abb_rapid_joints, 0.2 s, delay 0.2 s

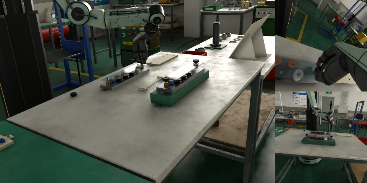R joints -42 27 65 34 -108 -113, 369 397 63, 0 0 -100, -95 32 0, 21, tips 19 34 149, 31 74 151, 8 75 151, -13 48 80. Torso joints 755. Base. Camera 1269 -639 435, -63 69 -37, 76 65 -6
MoveAbsJ [-42.4,26.6,64.7,33.5,-108.0,-113.5], vmax, fine, tool0;
g_MoveTo 21.2;
Set_thumb [19.2,34.1,148.9];
Set_index [31.3,73.7,150.6];
Set_middle [7.8,75.1,150.6];
Set_ring [-13.2,48.2,79.7];
Set_torso [754.9];
Set_base [0.0,0.0,0.0];

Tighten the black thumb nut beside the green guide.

MoveAbsJ [-41.1,22.9,70.6,35.7,-104.2,-103.6], vmax, fine, tool0;
g_MoveTo 3.7;
Set_thumb [20.2,46.2,145.8];
Set_index [30.1,70.4,148.8];
Set_middle [7.8,70.0,148.3];
Set_ring [-13.2,48.2,74.3];
Set_base [0.1,0.0,0.0];
